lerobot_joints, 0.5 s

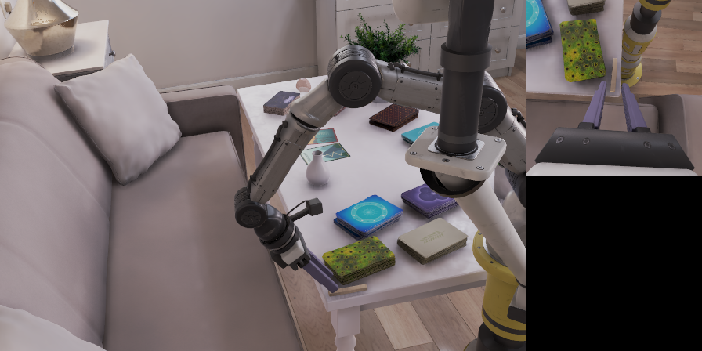R joints -30 40 26 82 -8 66 -8, 314 145 42, -41 -39 -82, -69 73 0, 28. Camera -111 901 811, 51 -69 -52, -83 -55 -8
{"j1.pos": -30.0, "j2.pos": 40.1, "j3.pos": 25.9, "j4.pos": 82.2, "j5.pos": -8.3, "j6.pos": 66.0, "j7.pos": -7.7, "grip.pos": 35}

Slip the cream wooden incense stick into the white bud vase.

{"j1.pos": -29.6, "j2.pos": 42.3, "j3.pos": 27.0, "j4.pos": 81.5, "j5.pos": -8.6, "j6.pos": 63.9, "j7.pos": -7.3, "grip.pos": 35}
